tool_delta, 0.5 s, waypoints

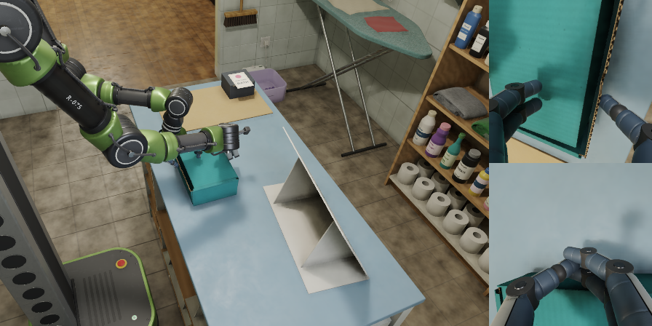R 8 956 1050, 20 92 33, 38 24 -89, 0, tips 0 2 141, 12 1 144, -12 0 144. L -147 939 996, 31 94 14, -86 34 -37, 65, tips 0 42 145, 12 -40 146, -12 -40 146. Base. Camera 1025, 4 69 72, 100 -6 0

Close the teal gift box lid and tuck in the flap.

R495500499500500500501t500520486i500481489m500481489 L500489504500500500490t500497500i500500500m500500500 B500500500
